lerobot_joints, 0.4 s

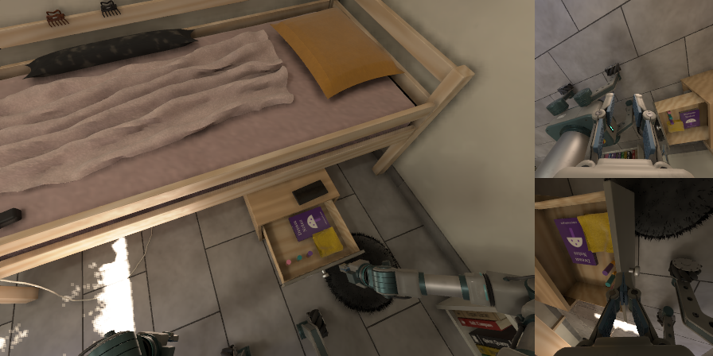R joints 56 76 -82 122 -159 41 -15, 387 -328 325, 32 12 -94, -95 2 -32, 0. L joints 100 67 -79 145 82 -92 141, 368 235 560, -9 0 -100, 90 -42 -8, 30. Torso joints 17. Base. Head -20 62. Camera 388 -22 1244, 44 -16 -89, -34 -94 0
{"right_j1.pos": 56.4, "right_j2.pos": 76.3, "right_j3.pos": -81.6, "right_j4.pos": 121.7, "right_j5.pos": -158.8, "right_j6.pos": 40.5, "right_j7.pos": -15.4, "right_grip.pos": 0, "left_j1.pos": 100.0, "left_j2.pos": 67.3, "left_j3.pos": -79.0, "left_j4.pos": 144.6, "left_j5.pos": 82.0, "left_j6.pos": -92.2, "left_j7.pos": 141.4, "left_grip.pos": 32, "t1.pos": 16.6, "forward.pos": 0.0, "left.pos": 0.0, "turn_left.pos": 0.0, "pan.pos": -19.9, "tilt.pos": 62.0}

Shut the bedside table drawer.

{"right_j1.pos": 33.0, "right_j2.pos": 73.5, "right_j3.pos": -61.2, "right_j4.pos": 115.7, "right_j5.pos": -164.7, "right_j6.pos": 34.6, "right_j7.pos": -18.0, "right_grip.pos": 0, "left_j1.pos": 100.2, "left_j2.pos": 67.3, "left_j3.pos": -78.9, "left_j4.pos": 144.7, "left_j5.pos": 82.2, "left_j6.pos": -92.4, "left_j7.pos": 141.5, "left_grip.pos": 32, "t1.pos": 15.9, "forward.pos": 0.0, "left.pos": -0.1, "turn_left.pos": 0.0, "pan.pos": -19.9, "tilt.pos": 62.0}
